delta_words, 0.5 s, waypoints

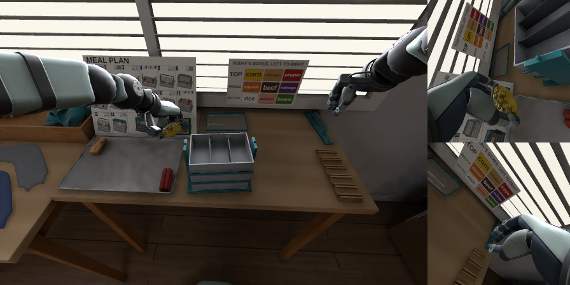R 322 277 392, 1 100 0, 15 -1 99, 12, tips 12 27 104, 20 52 105, 5 52 105, -8 34 56. L -132 366 411, -14 98 11, -67 -1 -74, 45, tips 13 -1 105, 13 -79 106, 5 -37 53, -8 -36 47. Base. Head 3 46. Camera 513, 0 72 70, 100 0 0

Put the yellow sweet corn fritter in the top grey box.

R right 1 close 1t500500500i500500500m500500500r500500500 L right 71 up 69 near 54 ccw 34 close 15t501487501i501512501m500500500r500500500
